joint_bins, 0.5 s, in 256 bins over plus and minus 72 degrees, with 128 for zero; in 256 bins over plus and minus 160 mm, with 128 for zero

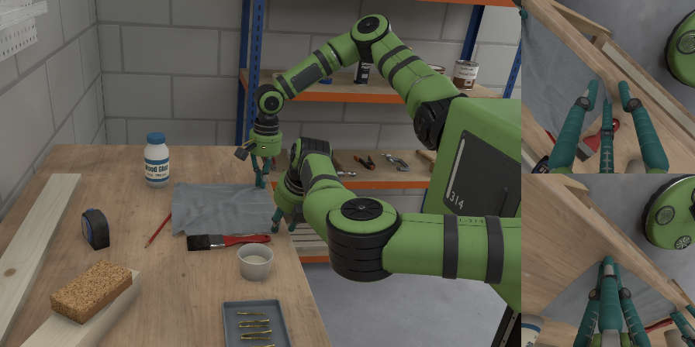R joints -16 115 -18 100 112 -54 108, 359 -508 12, 0 0 -100, -97 26 0, 5. L joints 77 -21 -92 76 -110 65 -17, 345 -297 19, 7 -43 -90, -89 38 -25, 33. Torso joints 713. Camera 558 530 538, -17 -89 -43, -99 15 7

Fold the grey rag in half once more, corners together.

128 128 128 128 128 128 128 3 128 128 128 128 128 128 128 0 128
